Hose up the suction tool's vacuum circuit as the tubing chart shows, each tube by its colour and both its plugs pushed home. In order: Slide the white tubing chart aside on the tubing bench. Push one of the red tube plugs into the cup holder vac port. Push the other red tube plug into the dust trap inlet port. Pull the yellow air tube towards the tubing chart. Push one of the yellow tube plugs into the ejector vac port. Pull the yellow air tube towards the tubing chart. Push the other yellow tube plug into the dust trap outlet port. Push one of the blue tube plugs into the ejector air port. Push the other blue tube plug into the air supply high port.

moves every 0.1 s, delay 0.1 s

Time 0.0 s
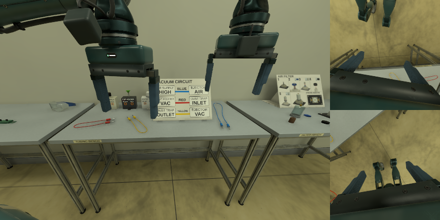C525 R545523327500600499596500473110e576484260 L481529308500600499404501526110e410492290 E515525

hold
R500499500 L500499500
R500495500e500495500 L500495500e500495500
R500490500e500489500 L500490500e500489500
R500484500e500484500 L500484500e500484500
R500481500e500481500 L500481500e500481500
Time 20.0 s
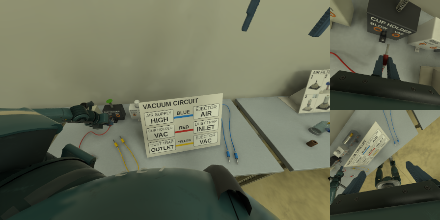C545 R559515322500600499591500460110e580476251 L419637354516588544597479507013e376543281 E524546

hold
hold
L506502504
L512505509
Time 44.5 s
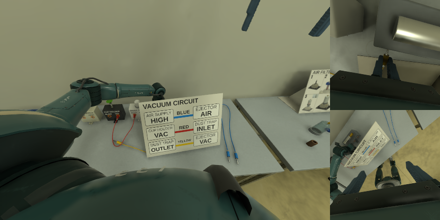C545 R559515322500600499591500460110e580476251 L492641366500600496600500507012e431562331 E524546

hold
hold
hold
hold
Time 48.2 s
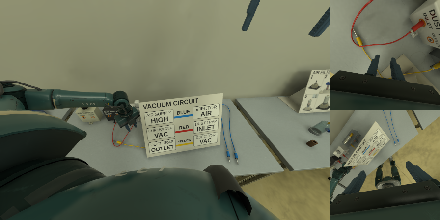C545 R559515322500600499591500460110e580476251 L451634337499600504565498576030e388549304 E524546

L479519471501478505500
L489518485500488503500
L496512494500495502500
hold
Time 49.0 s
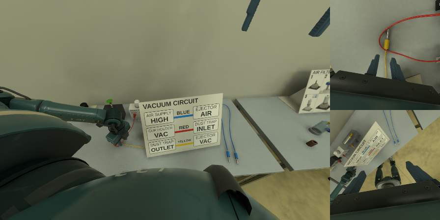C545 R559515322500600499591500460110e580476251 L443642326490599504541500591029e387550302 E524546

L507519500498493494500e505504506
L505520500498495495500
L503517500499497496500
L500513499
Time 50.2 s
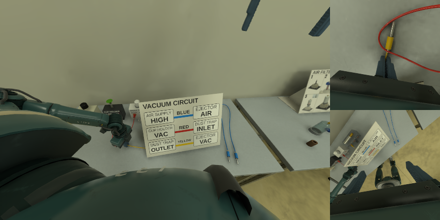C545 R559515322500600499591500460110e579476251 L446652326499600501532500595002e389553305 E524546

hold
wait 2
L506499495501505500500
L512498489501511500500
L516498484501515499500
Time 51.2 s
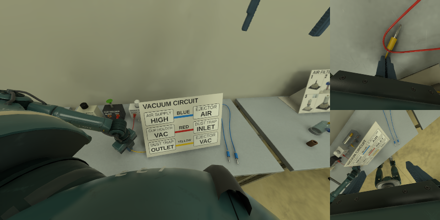C545 R559515322500600499591500460110e580476251 L454651317501600504557497582002e391556307 E524546

L514500486501513499500
L509500492501508499500
L503500497
hold
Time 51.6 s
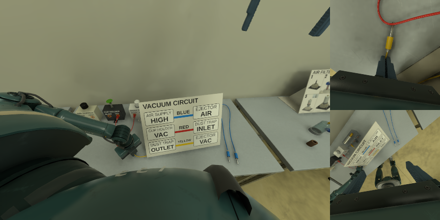C545 R559515322500600499591500460110e579476251 L459651313503600505569494572002e392558308 E524546

hold
hold
L502500496
L504500492500500500519
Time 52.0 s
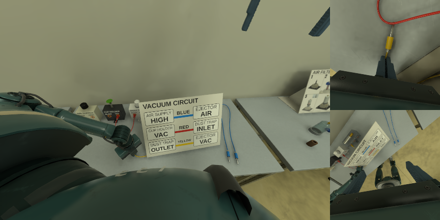C545 R559515322500600499591500460110e579476251 L459651312503600505569494572002e393558308 E524546

L504500492
hold
hold
L500499501500500501508
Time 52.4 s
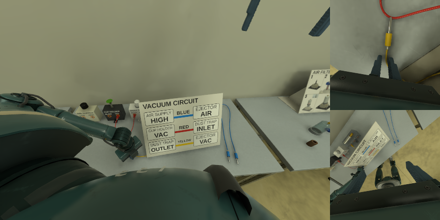C545 R559515322500600499591500460110e579476251 L460651310503600505569494572022e393559308 E524546

L499493502
L496485504502500503500
L488479511507500510500
L482477517511499516500
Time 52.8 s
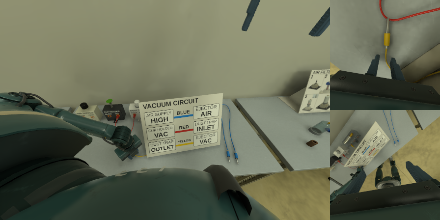C545 R559515322500600499591500460110e580476251 L459647311499600507569496572030e392558308 E524546

L482483517511499516500e508500509
L486490514509500513500
L492496508505500508500
L497499503
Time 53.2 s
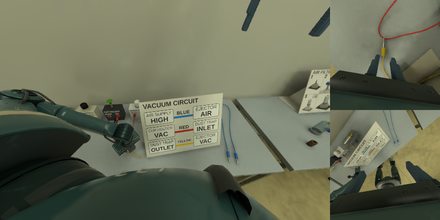C545 R559515322500600499591500460110e579476251 L452641318479596521570500572030e395558311 E524546

hold
hold
L497505500498494497500
L495511500496488495500
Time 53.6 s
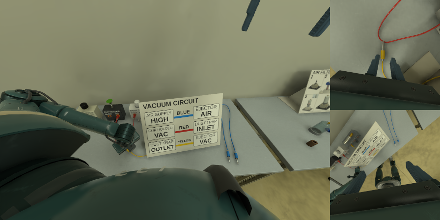C545 R559515322500600499591500460110e580476251 L452641318478595521569500572030e395558311 E524546

L493518501494486492500
L495522500493488491500
L497520500495493493500
L499515500
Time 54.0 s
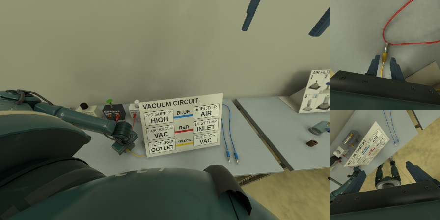C545 R559515322500600499591500460110e580476251 L450649318485598509554500584030e392557308 E524546

L500509500
L500503500
hold
L500500500500500499470
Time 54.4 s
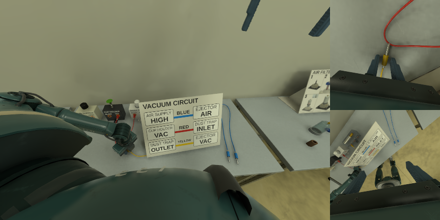C545 R559515322500600499591500460110e580476251 L450652318487599509554500584030e393558308 E524546

L500500500
L500500500500500500500
hold
hold
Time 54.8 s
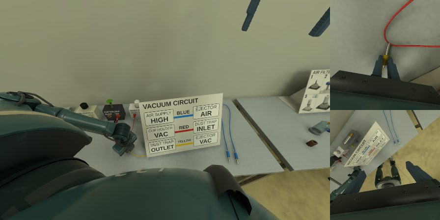C545 R559515322500600499591500460110e580476251 L450652318487599509554500584013e392558308 E524546

hold
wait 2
L500491500
L501480500
L501465503500500499500
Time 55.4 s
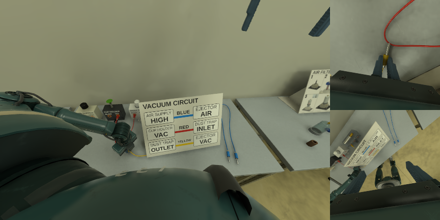C545 R559515322500600499591500460110e580476251 L450648318487599509554500584012e391556307 E524546

L502457507500501497500
L505460520500503493500
L510470533499505489500
L518482548499507484500
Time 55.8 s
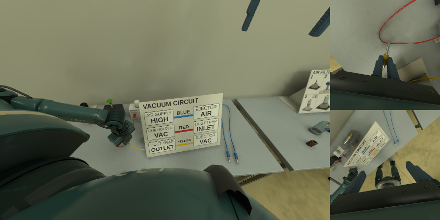C545 R559515322500600499591500460110e580476251 L452632326497600509557495582012e387548303 E524546

L525493555499509481500
L529507553500508482500e513507516
L529516545500507486500e519511522
L522520531500504492500
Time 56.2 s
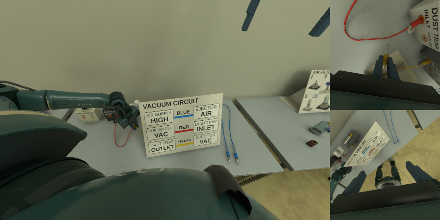C545 R559515322500600499591500460110e580476251 L461633345519598507562482576012e389549306 E524546

L513518519
L505511508
L501504502
hold
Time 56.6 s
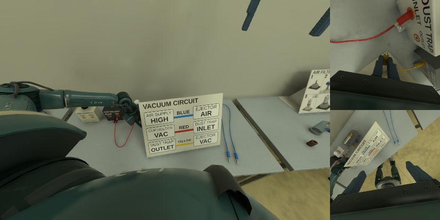C545 R559515322500600499591500460110e579476251 L466638352524597506563480575012e395553312 E524546

hold
L499500503502507502500
L499500506504514504500
L499500511508525506500
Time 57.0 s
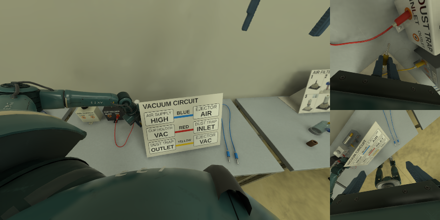C545 R559515322500600499591500460110e580476251 L466638353522597507571479568012e396554313 E524546

L499500515511534507500
L498500517513537507500
L498501516513535505500
L499505512510525503500
